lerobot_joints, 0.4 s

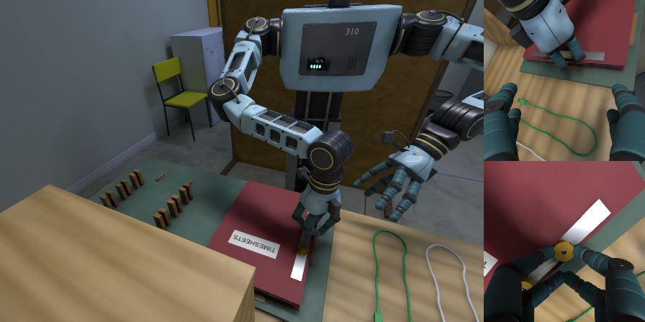R joints 64 15 -78 74 -115 87 116, 508 -40 55, 0 0 -100, -51 86 0, 18, tips 18 -18 130, 19 16 130, -19 5 127, -19 -6 127. L joints 70 59 -89 117 -105 38 -126, 477 82 139, 33 -60 -73, -93 -5 -37, 112, tips 18 66 131, 19 -66 131, -19 -67 131, -19 66 131. Torso joints 747. Base. Camera 901 -129 519, -80 -17 -57, -18 98 -5
{"right_j1.pos": 64.2, "right_j2.pos": 15.3, "right_j3.pos": -78.1, "right_j4.pos": 74.2, "right_j5.pos": -115.1, "right_j6.pos": 87.2, "right_j7.pos": 115.9, "right_grip.pos": 16, "right_thumb_x.pos": 18.2, "right_thumb_y.pos": -17.6, "right_thumb_z.pos": 129.8, "right_index_x.pos": 18.6, "right_index_y.pos": 16.4, "right_index_z.pos": 130.4, "right_middle_x.pos": -18.6, "right_middle_y.pos": 4.8, "right_middle_z.pos": 126.8, "right_ring_x.pos": -18.6, "right_ring_y.pos": -5.6, "right_ring_z.pos": 127.1, "left_j1.pos": 70.3, "left_j2.pos": 58.7, "left_j3.pos": -88.9, "left_j4.pos": 117.1, "left_j5.pos": -104.8, "left_j6.pos": 38.1, "left_j7.pos": -126.0, "left_grip.pos": 100, "left_thumb_x.pos": 18.3, "left_thumb_y.pos": 66.5, "left_thumb_z.pos": 131.3, "left_index_x.pos": 18.6, "left_index_y.pos": -66.0, "left_index_z.pos": 131.1, "left_middle_x.pos": -18.6, "left_middle_y.pos": -66.6, "left_middle_z.pos": 130.9, "left_ring_x.pos": -18.6, "left_ring_y.pos": 66.2, "left_ring_z.pos": 131.0, "t1.pos": 747.0, "forward.pos": 0.0, "left.pos": 0.0, "turn_left.pos": 0.0}

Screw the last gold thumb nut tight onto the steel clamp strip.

{"right_j1.pos": 61.5, "right_j2.pos": 16.6, "right_j3.pos": -74.0, "right_j4.pos": 75.3, "right_j5.pos": -118.2, "right_j6.pos": 89.4, "right_j7.pos": 152.3, "right_grip.pos": 3, "right_thumb_x.pos": 18.1, "right_thumb_y.pos": -14.0, "right_thumb_z.pos": 128.4, "right_index_x.pos": 18.6, "right_index_y.pos": 9.1, "right_index_z.pos": 128.0, "right_middle_x.pos": -18.6, "right_middle_y.pos": 0.4, "right_middle_z.pos": 124.8, "right_ring_x.pos": -18.6, "right_ring_y.pos": -1.2, "right_ring_z.pos": 125.1, "left_j1.pos": 70.3, "left_j2.pos": 58.8, "left_j3.pos": -88.9, "left_j4.pos": 117.3, "left_j5.pos": -105.0, "left_j6.pos": 38.0, "left_j7.pos": -125.9, "left_grip.pos": 100, "left_thumb_x.pos": 18.3, "left_thumb_y.pos": 66.4, "left_thumb_z.pos": 131.4, "left_index_x.pos": 18.6, "left_index_y.pos": -66.4, "left_index_z.pos": 130.9, "left_middle_x.pos": -18.6, "left_middle_y.pos": -66.5, "left_middle_z.pos": 131.0, "left_ring_x.pos": -18.6, "left_ring_y.pos": 66.4, "left_ring_z.pos": 130.9, "t1.pos": 747.0, "forward.pos": 0.0, "left.pos": 0.0, "turn_left.pos": 0.0}
